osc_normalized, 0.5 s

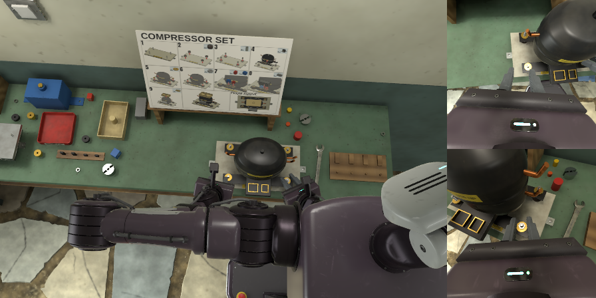R 322 76 60, 67 33 -67, 45 -89 1, 21. L 292 306 129, 56 -10 -82, -17 -98 1, 32. Base. Camera -15 275 1339, 32 2 -95, 5 -100 0

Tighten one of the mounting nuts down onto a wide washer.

[0.002, -0.007, -0.001, -0.010, 0.002, 0.565, 0.61, 0.000, 0.000, 0.000, 0.000, 0.000, 0.000, 0.41, 0.000, 0.000, 0.000]
